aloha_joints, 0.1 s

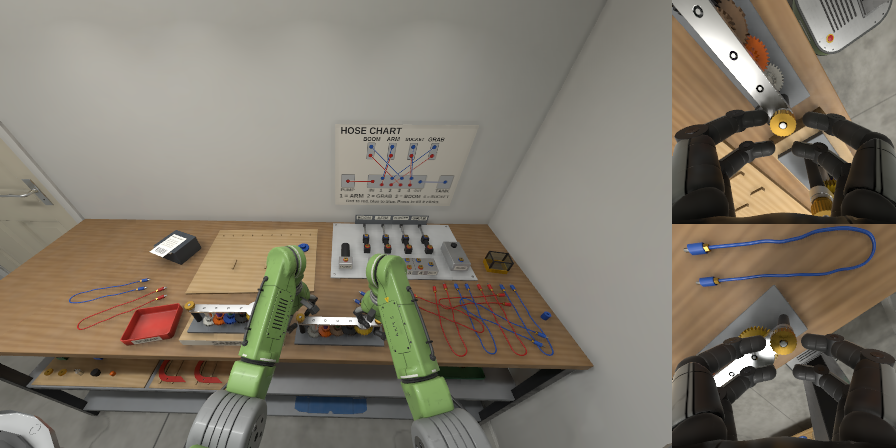R joints -14 -19 73 57 123 143 -96, 471 -102 83, 0 0 -100, -60 -80 0, 34, tips 18 -25 131, 18 25 131, -18 17 130, -18 -17 129. L joints -9 -14 68 58 122 146 94, 491 134 82, 0 0 -100, -80 59 0, 33, tips 18 26 130, 18 -23 131, -18 -17 129, -18 17 129. Torso joints 763. Base. Camera 119 3 761, 77 3 -63, 3 -100 0
[-0.155, -0.241, 1.178, 1.013, 2.124, 2.543, 1.642, 0.26, 0.018, 0.026, 0.130, 0.018, -0.023, 0.131, -0.018, -0.017, 0.129, -0.018, 0.017, 0.129, -0.242, -0.336, 1.278, 0.992, 2.151, 2.504, -1.680, 0.27, 0.018, -0.025, 0.131, 0.018, 0.025, 0.131, -0.018, 0.017, 0.130, -0.018, -0.017, 0.129, 0.763, 0.000, 0.000, 0.000]

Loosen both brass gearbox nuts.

[-0.170, -0.253, 1.248, 0.924, 2.171, 2.481, 1.200, 0.24, 0.019, 0.024, 0.130, 0.018, -0.023, 0.131, -0.018, -0.022, 0.130, -0.018, 0.022, 0.130, -0.250, -0.250, 1.161, 1.055, 2.101, 2.574, -1.219, 0.25, 0.018, -0.023, 0.131, 0.018, 0.023, 0.131, -0.018, 0.022, 0.130, -0.018, -0.022, 0.130, 0.763, 0.000, 0.000, 0.000]
